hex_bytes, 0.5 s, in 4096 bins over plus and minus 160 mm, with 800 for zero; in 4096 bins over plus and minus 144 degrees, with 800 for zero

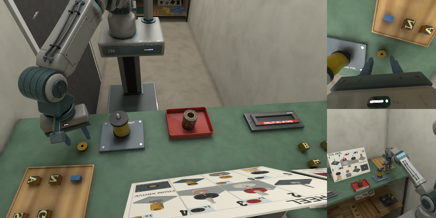R -245 500 287, 0 100 0, -92 0 -38, 48. Camera 562, 3 77 64, 100 -4 0

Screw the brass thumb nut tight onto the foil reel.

81D7FA9C980080080090F
